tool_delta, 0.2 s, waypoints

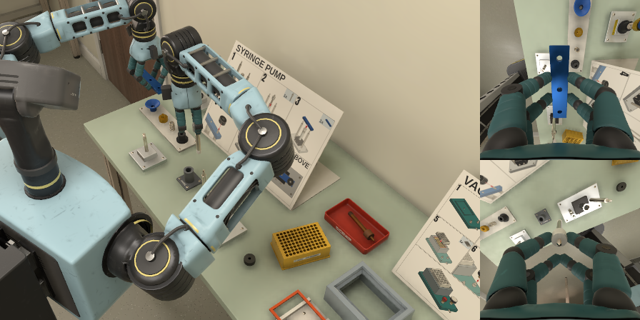R -117 801 925, 0 100 1, 20 1 -98, 16, tips 19 -17 130, 19 15 130, -19 5 128, -19 -5 128. L -238 828 1148, 0 100 0, 81 0 59, 18, tips 19 16 130, 19 -18 130, -19 -17 131, -19 17 131. Base. Camera 1069, 0 70 71, 100 0 0

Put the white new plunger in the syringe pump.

R515551501498500500486t500516494i500475488m500484492r500516491 L500500500500500500485t500484494i500526488m500526488r500477490 B500500500
